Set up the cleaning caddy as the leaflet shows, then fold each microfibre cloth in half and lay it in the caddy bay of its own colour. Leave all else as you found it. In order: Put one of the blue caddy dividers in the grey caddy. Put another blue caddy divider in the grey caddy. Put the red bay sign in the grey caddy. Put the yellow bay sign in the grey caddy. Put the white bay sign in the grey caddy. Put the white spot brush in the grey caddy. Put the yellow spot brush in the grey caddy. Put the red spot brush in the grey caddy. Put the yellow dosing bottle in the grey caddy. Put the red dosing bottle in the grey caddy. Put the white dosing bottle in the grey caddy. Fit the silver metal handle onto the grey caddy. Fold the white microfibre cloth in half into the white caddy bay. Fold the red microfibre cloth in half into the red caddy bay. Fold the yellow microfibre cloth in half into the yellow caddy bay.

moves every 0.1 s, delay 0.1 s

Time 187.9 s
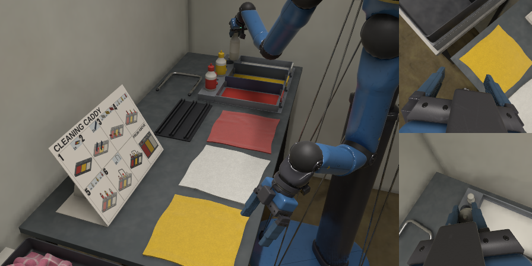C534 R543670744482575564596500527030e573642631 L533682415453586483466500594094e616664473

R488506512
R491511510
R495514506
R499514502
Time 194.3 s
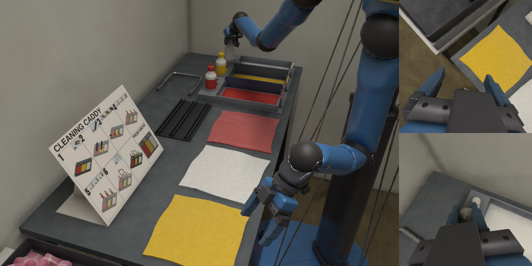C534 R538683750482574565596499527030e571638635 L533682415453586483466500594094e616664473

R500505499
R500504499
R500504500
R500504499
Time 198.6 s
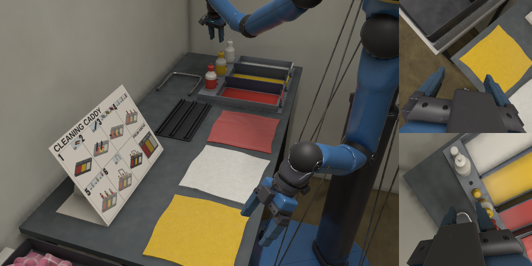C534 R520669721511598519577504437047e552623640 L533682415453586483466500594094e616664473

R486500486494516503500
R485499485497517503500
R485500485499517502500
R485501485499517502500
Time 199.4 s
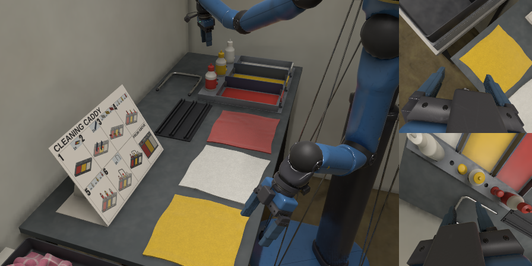C534 R507669708508600505535502407047e545620639 L533682415453586483466500594094e616664473

R484501485499517502500
R484500485500517502500
R484500485500517502500
R484500485500517502500
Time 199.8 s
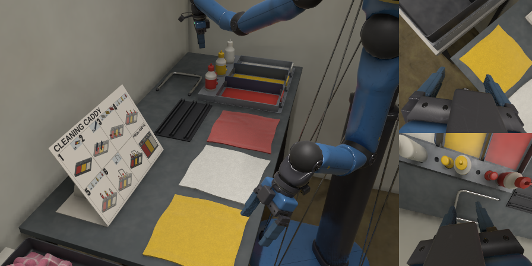C534 R500670702506600502509502400047e542621636 L533682415453586483466500594094e616664473

R484501485500517502500
R484501485500517503500
R484501485499517503500
R484501486499516502500
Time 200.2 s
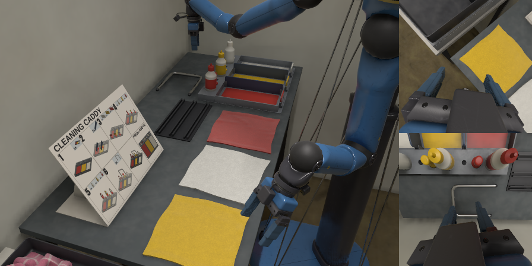C534 R492670694503600501479502402047e539623632 L533682415453586483466500594094e616664473

R486501488500515502500
R488501489500513502500
R492500492500510501500
R495500495500506501500
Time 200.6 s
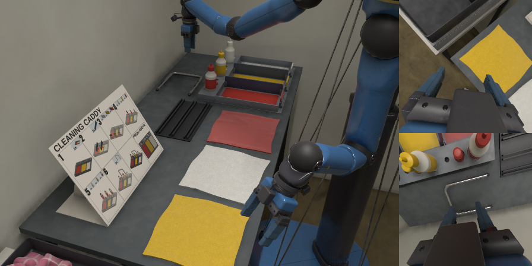C534 R486671690500600500460500408047e538624630 L533682415453586483466500594094e616664473

R497500497
R499500499499501500500
hold
R501499500500500500500
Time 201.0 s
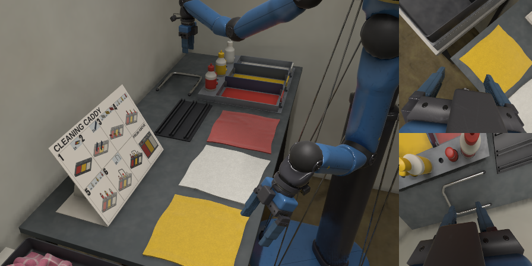C534 R484671688500600500455500411047e537624630 L533682415453586483466500594094e616664473

hold
R500500500
hold
hold
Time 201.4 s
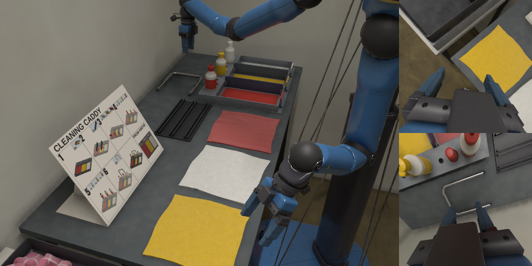C534 R485671688500600500455500411047e537624630 L533682415453586483466500594094e616664473

B498497501
B494491504
B489484507
B485479509
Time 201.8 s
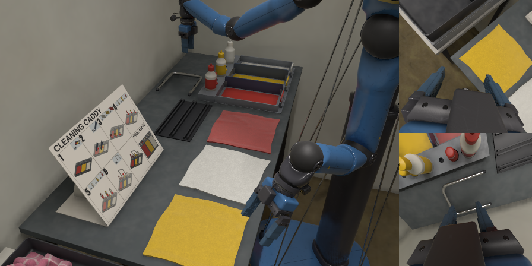C534 R484670689500600500456500410047e538624633 L535682416453587483465500594094e618664477

B481474511
B478470513
B477467515
B476465516
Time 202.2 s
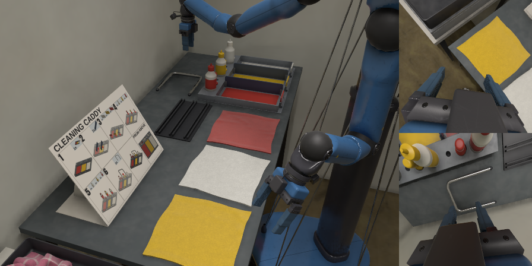C534 R484671698500600500458500409047e540624641 L544682426453586481462500593094e624664488

B476465515
B476465515
B477467515
B479470513
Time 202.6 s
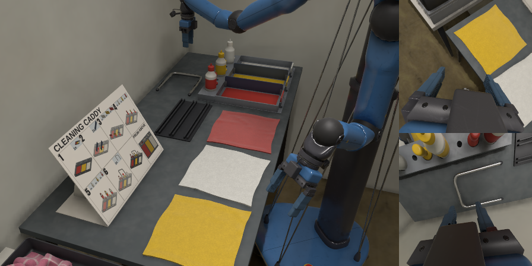C534 R484671708500600500463500407047e541624655 L556682440454586479458500591094e633664506

B482475511
B485480509
B489485507
B494491504
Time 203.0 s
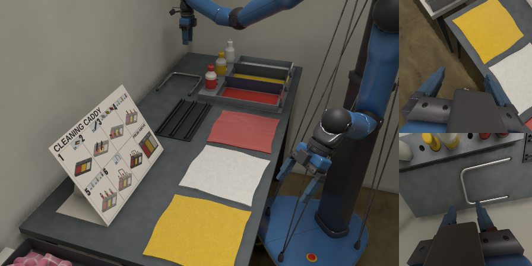C534 R483671717500600499466499406047e542624665 L565681452455586477454500589094e639664519

hold
hold
hold
hold
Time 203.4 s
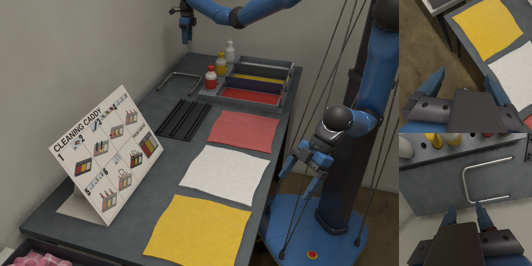C534 R482671718500600500467500406047e542624667 L566682453455586477454500589094e640664522

hold
hold
R500501501 L500500501
R500506500e500506500 L500506500e500506500
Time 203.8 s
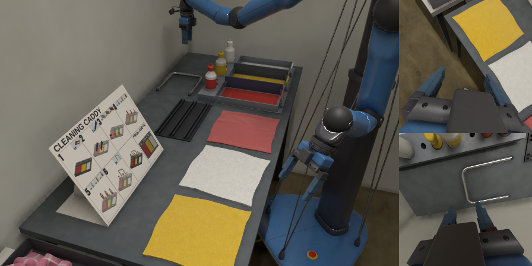C534 R483671718500600500467500406047e543624667 L566682454455586477454500589094e640664522

R500513499e500515500 L500515499e500515500
R500521499e500521500 L500521499e500520500
R500525500e500521500 L500524500e501521501
R500524500e500521500 L500524500e501520501
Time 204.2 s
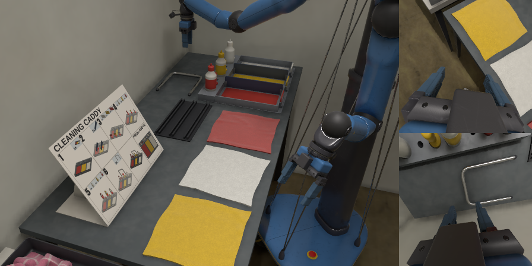C534 R483676718500600500467500406047e543629667 L566688453455586477454500589094e641669522

R500521500e500520500 L500521500e501520501
R500519500e500520500 L500519500e500520500
R500515500e500519500 L500516500e499520499
R500508500e499514501 L500509500e498516498
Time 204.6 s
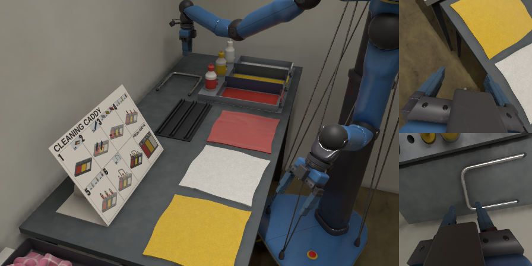C534 R483688718500600500467500406047e543641667 L566699454455586477454500589094e641680522

hold
hold
hold
L501500500
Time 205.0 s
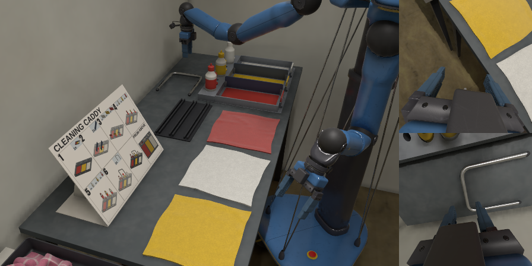C534 R482689718500600500467500406047e542642667 L566700453455586477454500589094e640682522

hold
hold
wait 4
R500505500
R499511500
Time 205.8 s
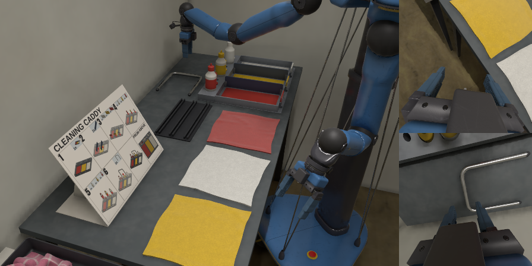C534 R482689718500600500467500406047e543642667 L566700453455586477454500589094e640682522

R499518500
R498524500500499500500
R498528501
R499528501
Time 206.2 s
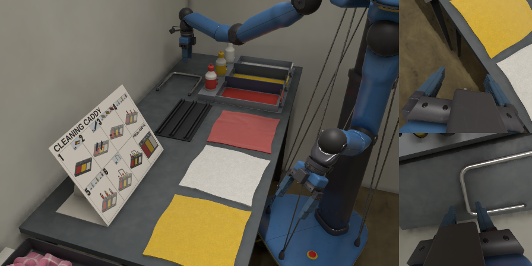C534 R482698718500600499468499405047e542642667 L566700453455586477454500589094e640682522

R500527500
R501526500
R501524500
R500521500
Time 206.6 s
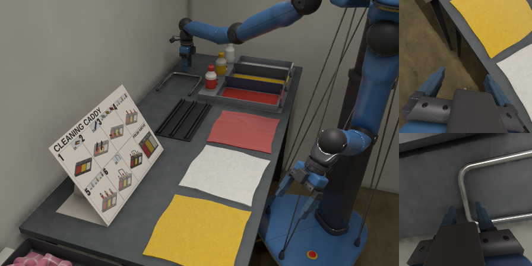C534 R482711718500600499468499405047e542641667 L566700453455586477454500589094e640682522

R499514500
R500509500
hold
hold
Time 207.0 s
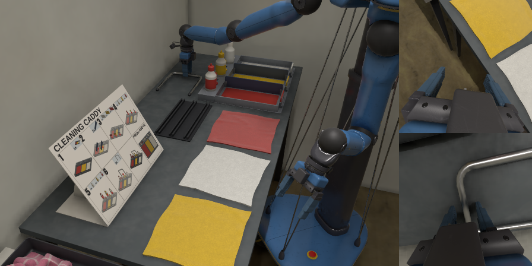C534 R482717718500600499468499405047e541639668 L566700453455586477454500589094e640682522

hold
R500500500
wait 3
R500500500
R500500501
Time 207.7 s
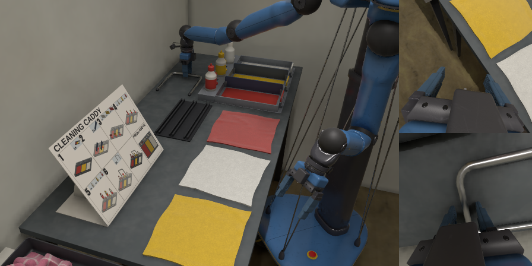C534 R482717718500600500468500405047e541639668 L566700453455586477454500589094e640682522

R499501501
R499502500
R500502499
R500502500
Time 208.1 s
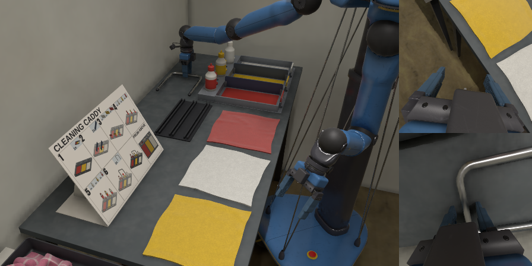C534 R482717719500600500468500405047e540637669 L566700453455586477454500589094e640682522

R500502500
R500502500
R500502500
R500501500
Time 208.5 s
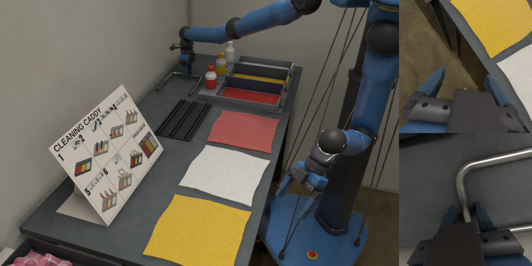C534 R482719718500600500468500405047e539636669 L566700453455586477454500589094e640682522

R500502500
R500503500
R500500500
hold
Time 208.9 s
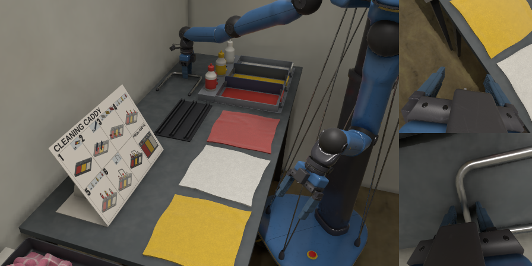C534 R482719718500600500468500405047e539634670 L566700453455586477454500589094e640682522

hold
hold
hold
hold
R500499499
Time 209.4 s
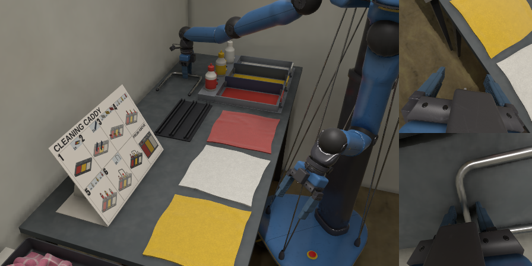C534 R481719718500600500468500405047e539635669 L566700453455586477454500589094e640682522

R501499499
hold
hold
hold
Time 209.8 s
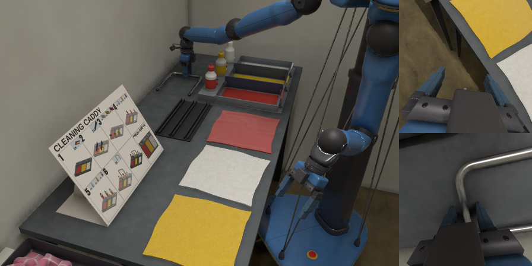C534 R482718718500600500468500405047e540637669 L566700453455586477454500589094e640682522

R500500500500500500460
R500500500500500500460
R500499500500500500460
hold
R500500500500500500467
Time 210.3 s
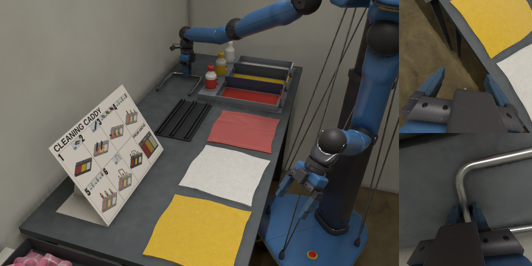C534 R482718718500600500468500405026e540637669 L566700453455586477454500589094e640682522

hold
hold
hold
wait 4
R500495501503500499500
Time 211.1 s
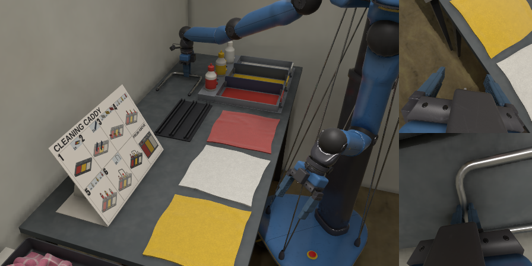C534 R482718718500600500468500405015e540637669 L566700453455586477454500589094e640682522

R500488501506500498500
R500481501509500497500
R500475500511500496500
R500472499512500496500
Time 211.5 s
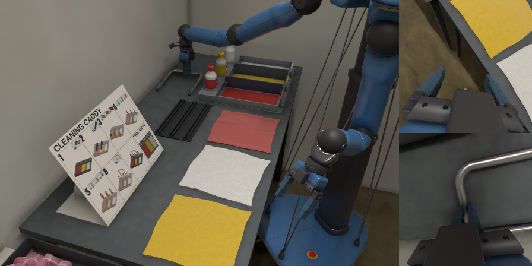C534 R482714719502600508468508406015e542643664 L566700454455586477454500589094e640682522

R501472500513500496500
R502473501513500495500
R502473501512500495500
R502472501513500496500
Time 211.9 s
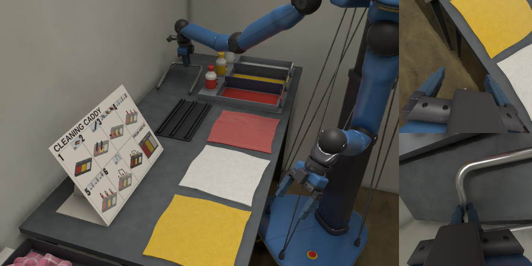C534 R482700719510595530470531410015e542650656 L566700453455586477454500589094e640682522

R502472501513500496500
R503474500513500495500
R503473501513499495500
R503474501513499496500
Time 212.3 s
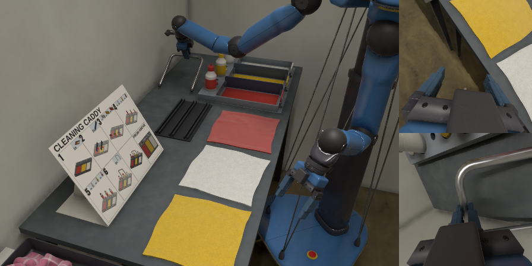C534 R483689719515588546472548417015e542652652 L566700453455586477454500589094e640682522

R502474500513498496500
R502475500513498496500
R502474500513498496500
R503475501513498496500
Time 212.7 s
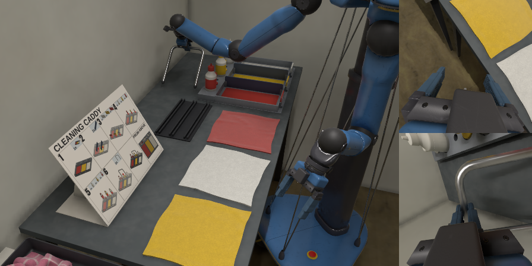C534 R484678719518575563478566428015e542655647 L566700453455586477454500589094e640682522

R503477501513497496500
R503477501513497497500
R504478501513497497500
R504480500513496497500
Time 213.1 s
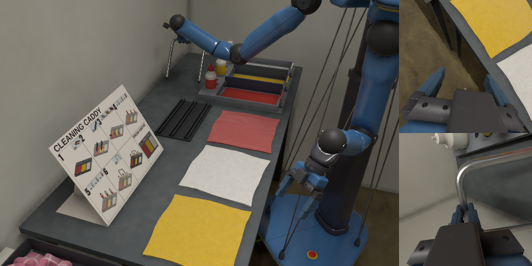C534 R485666720519558579486581444015e544658642 L566700453455586477454500589094e640682522

R503481500513495497500
R503482500512495498500
R503483500512494498500
R504486501512493498500
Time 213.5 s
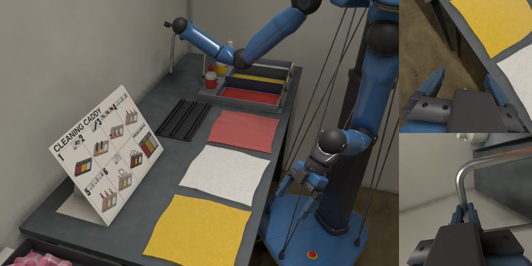C534 R486659720515543589492590458015e547662639 L566700453455586477454500589094e640682522

R504489501511492499500
R504490501511491500500
R504491501511491500500
R504493501510491500500
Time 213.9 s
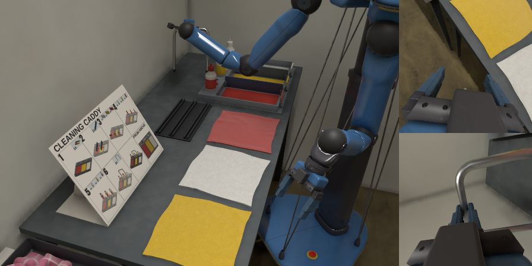C534 R488653720504527596498596473015e554668636 L566700453455586477454500589094e640682522

R504493501509490500500
R504495500507489500500
R504497500506488501500
R504497500505487501500
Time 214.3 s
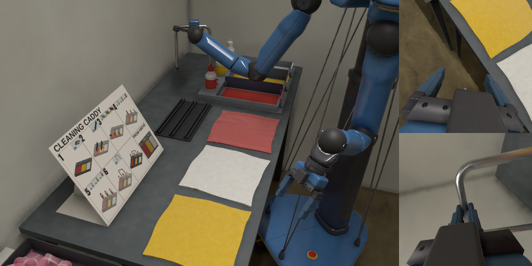C534 R490651720487513598501599487015e566675633 L566700453455586477454500589094e640682522

R504497500504486501500
R505498500504487501500
R505499500504487501500
R505499500504487501500
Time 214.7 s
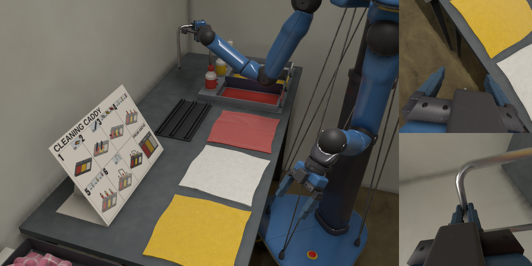C534 R491650720469507595501600493015e575678631 L566700453455586477454500589094e640682522

R505498499504487501500
R506498499503486501500
R507499499502486501500
R508500499501487501500
